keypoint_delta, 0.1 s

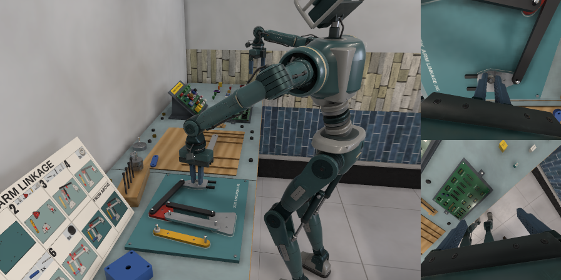R 263 411 1844, 0 100 0, 64 0 77, 110. L -54 607 974, 0 100 0, -92 0 40, 16. Base. Camera 652, 0 42 91, 100 1 0

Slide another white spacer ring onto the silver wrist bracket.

R500500500 L500512501504500497493500502 B500500500
